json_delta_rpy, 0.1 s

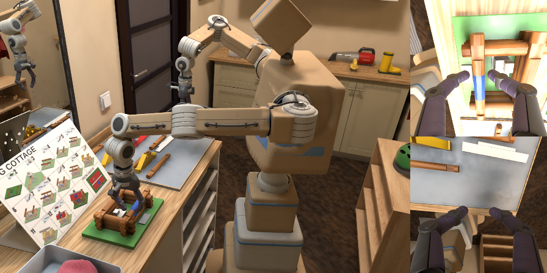R 373 -290 204, 0 0 -100, -25 -97 0, 33, tips 0 -25 146, 0 25 146. L 514 226 89, -4 -3 -100, 97 -26 -4, 28, tips 0 23 146, 0 -22 147. Base. Camera 262 1090 841, 1 -88 -48, -100 -3 3

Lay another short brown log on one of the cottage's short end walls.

{"left": {"position": {"x": -9.4, "y": 4.2, "z": 12.7}}}
